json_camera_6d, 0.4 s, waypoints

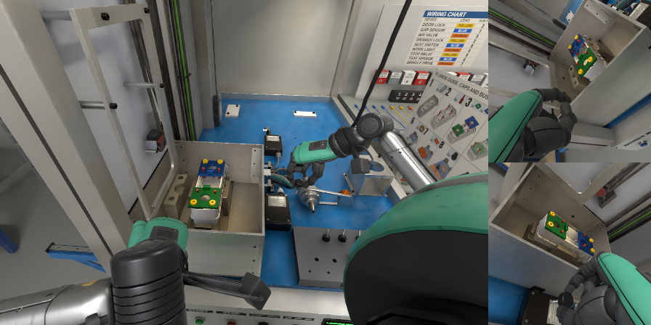R 144 51 591, -5 72 69, -94 -27 22, 9, tips 15 30 124, 15 64 125, 7 44 66, -10 42 59, -22 41 53. L -134 172 376, -37 70 61, 4 67 -74, 0, tips 33 -78 95, 29 -110 121, 5 -40 64, -10 -37 59, -22 -38 54. Base. Head -36 36. Camera 1437, 2 -80 -60
{"right": {"position": [0.144, 0.051, 0.591], "rotation": [-0.343, 0.640, -0.687, -0.938, -0.272, 0.215], "gripper": 0.009, "thumb": [0.015, 0.030, 0.124], "index": [0.015, 0.064, 0.125], "middle": [0.007, 0.044, 0.066], "ring": [-0.010, 0.042, 0.059], "little": [-0.022, 0.041, 0.053]}, "left": {"position": [-0.134, 0.172, 0.376], "rotation": [0.930, 0.250, 0.270, 0.037, 0.667, -0.744], "gripper": 0.000, "thumb": [0.033, -0.078, 0.095], "index": [0.029, -0.110, 0.121], "middle": [0.005, -0.040, 0.064], "ring": [-0.010, -0.037, 0.059], "little": [-0.022, -0.038, 0.054]}, "base": [0.000, 0.000, 0.000], "head": [-0.621, 0.620]}

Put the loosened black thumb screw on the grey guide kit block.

{"right": {"position": [0.204, 0.162, 0.671], "rotation": [-0.418, 0.850, -0.321, -0.883, -0.298, 0.362], "gripper": 0.000, "thumb": [0.016, 0.037, 0.123], "index": [0.016, 0.057, 0.124], "middle": [0.007, 0.045, 0.065], "ring": [-0.010, 0.041, 0.059], "little": [-0.022, 0.041, 0.053]}, "left": {"position": [-0.134, 0.171, 0.376], "rotation": [0.930, 0.252, 0.270, 0.035, 0.667, -0.744], "gripper": 0.000, "thumb": [0.033, -0.078, 0.095], "index": [0.029, -0.109, 0.121], "middle": [0.005, -0.040, 0.064], "ring": [-0.009, -0.038, 0.060], "little": [-0.022, -0.038, 0.054]}, "base": [0.000, 0.000, 0.000], "head": [-0.621, 0.620]}
